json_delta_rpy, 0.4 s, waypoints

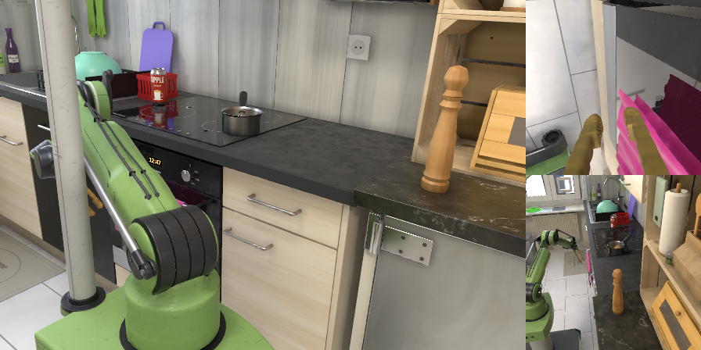R 397 804 588, 38 -43 -82, 93 17 33, 26. Camera -431 -527 1312, 76 54 -36, 59 -81 5

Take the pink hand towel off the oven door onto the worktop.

{"arm": {"position": {"x": -0.6, "y": 0.1, "z": -42.9}}}
